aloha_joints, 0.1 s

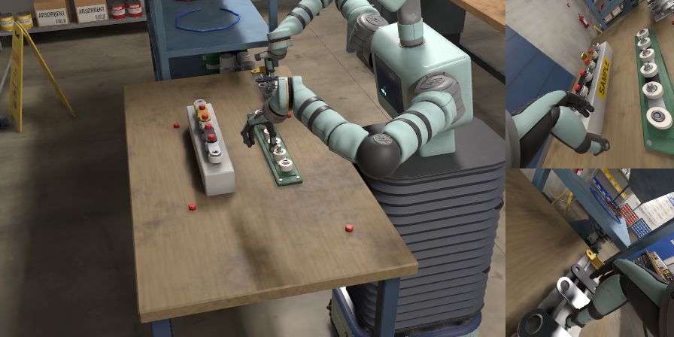R joints 112 114 -122 131 -156 108 -84, 344 -507 46, 0 -2 -100, 1 -100 2, 48, tips 13 -1 105, 13 82 106, 5 37 62. L joints 82 63 -55 116 99 -77 50, 505 98 132, 0 0 -100, -71 70 0, 50, tips 13 -8 105, 20 -70 105, 5 -70 105. Torso joints 190. Base. Camera 771 1465 936, -15 -83 -53, -98 20 -4
[1.435, 1.107, -0.960, 2.022, 1.727, -1.349, 0.868, 0.62, 0.013, -0.008, 0.105, 0.020, -0.070, 0.105, 0.005, -0.070, 0.105, 1.951, 1.997, -2.133, 2.279, -2.730, 1.884, -1.460, 0.59, 0.013, -0.001, 0.105, 0.013, 0.082, 0.106, 0.005, 0.037, 0.062, 0.190, 0.000, 0.000, 0.000]

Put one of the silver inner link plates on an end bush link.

[1.435, 1.106, -0.960, 2.022, 1.727, -1.350, 0.868, 0.62, 0.013, -0.007, 0.105, 0.020, -0.071, 0.105, 0.005, -0.070, 0.105, 1.949, 2.002, -2.131, 2.284, -2.733, 1.887, -1.461, 0.44, 0.013, 0.007, 0.105, 0.013, 0.070, 0.105, 0.005, 0.037, 0.062, 0.190, 0.000, 0.000, 0.000]
